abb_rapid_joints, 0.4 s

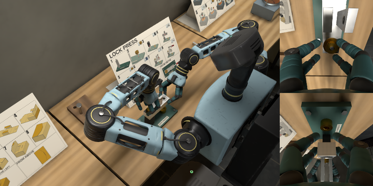R joints 79 62 -95 132 94 -45 -117, 343 -51 94, 0 65 -76, -100 -1 0, 24, tips 19 -21 131, 19 20 131, -19 26 133, -19 -25 132. L joints 107 37 -103 124 99 -80 85, 354 80 133, 0 0 -100, -100 -1 0, 31, tips 20 27 132, 19 -19 131, -19 -22 131, -19 22 131. Torso joints 653. Base. Camera -129 648 1156, 43 -46 -78, -73 -68 0
T_ROB_R: MoveAbsJ [79.2,62.4,-95.3,132.2,93.6,-45.4,-117.5], vmax, fine, tool0;
T_ROB_R: g_MoveTo 24.3;
T_ROB_R: Set_thumb [18.6,-20.7,131.4];
T_ROB_R: Set_index [18.6,19.8,131.1];
T_ROB_R: Set_middle [-18.6,26.3,132.6];
T_ROB_R: Set_ring [-18.6,-25.4,132.4];
T_ROB_L: MoveAbsJ [106.6,37.2,-103.5,124.2,99.2,-79.7,85.1], vmax, fine, tool0;
T_ROB_L: g_MoveTo 30.7;
T_ROB_L: Set_thumb [20.4,27.5,131.8];
T_ROB_L: Set_index [18.6,-19.5,130.7];
T_ROB_L: Set_middle [-18.6,-21.9,130.9];
T_ROB_L: Set_ring [-18.6,22.1,130.8];
Set_torso [653.0];
Set_base [0.0,0.0,0.0];

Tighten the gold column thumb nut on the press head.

T_ROB_R: MoveAbsJ [78.9,62.3,-95.5,131.9,93.4,-45.3,-117.6], vmax, fine, tool0;
T_ROB_R: g_MoveTo 24.8;
T_ROB_R: Set_thumb [18.6,-21.0,131.5];
T_ROB_R: Set_index [18.6,20.2,131.2];
T_ROB_R: Set_middle [-18.6,10.4,128.5];
T_ROB_R: Set_ring [-18.6,-13.1,129.3];
T_ROB_L: MoveAbsJ [107.5,42.2,-104.4,131.1,97.9,-79.9,86.9], vmax, fine, tool0;
T_ROB_L: g_MoveTo 25.7;
T_ROB_L: Set_thumb [17.8,19.1,130.1];
T_ROB_L: Set_index [18.6,-21.7,130.9];
T_ROB_L: Set_middle [-18.6,-21.3,131.3];
Set_torso [655.1];
